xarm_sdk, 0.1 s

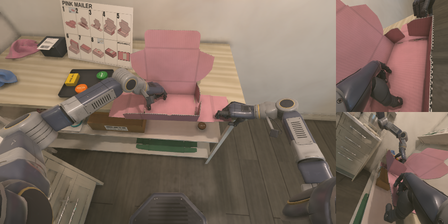R 466 -250 -6, 11 41 -91, 22 88 42, 33, tips 15 14 109, 15 80 110, 6 43 74, -10 40 66, -21 39 60. L 556 53 16, 0 0 -100, -65 76 0, 53, tips 15 0 124, 15 -93 125, 6 -44 74, -10 -40 66, -22 -39 60. Base. Head 0 55. Camera 102 -1 596, 57 0 -82, 0 -100 0
right.set_servo_cartesian([466.3, -249.5, -5.6, 155.0, 0.2, 165.7])
right.set_gripper_position(294)
right.move_thumb(15.3, 13.5, 109.4)
right.move_index(15.2, 80.1, 110.3)
right.move_middle(6.4, 43.4, 74.1)
right.move_ring(-9.8, 39.9, 65.9)
right.move_little(-21.4, 39.2, 59.6)
left.set_servo_cartesian([555.6, 52.6, 16.3, -179.9, 0.0, -139.1])
left.set_gripper_position(470)
left.move_thumb(15.1, -0.4, 124.5)
left.move_index(15.1, -93.2, 125.2)
left.move_middle(6.0, -43.7, 73.9)
left.move_ring(-9.6, -40.1, 66.2)
left.move_little(-21.7, -39.4, 59.6)
base.move(0.0, 0.0, 0.0)
head.move(0.1, 55.3)

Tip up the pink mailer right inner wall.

right.set_servo_cartesian([477.9, -249.0, 6.1, 155.1, 0.3, 165.6])
right.set_gripper_position(296)
right.move_thumb(14.7, 12.9, 110.0)
right.move_index(14.7, 79.9, 110.3)
right.move_middle(6.4, 43.4, 74.2)
right.move_ring(-9.9, 40.0, 65.4)
right.move_little(-21.1, 39.3, 59.7)
left.set_servo_cartesian([554.4, 53.1, 4.0, -179.9, -0.1, -139.4])
left.set_gripper_position(335)
left.move_thumb(15.9, -12.6, 125.1)
left.move_index(15.8, -87.9, 125.8)
left.move_middle(6.0, -43.7, 74.1)
left.move_ring(-9.7, -40.1, 66.3)
left.move_little(-21.5, -39.4, 59.7)
base.move(0.0, 0.1, 0.0)
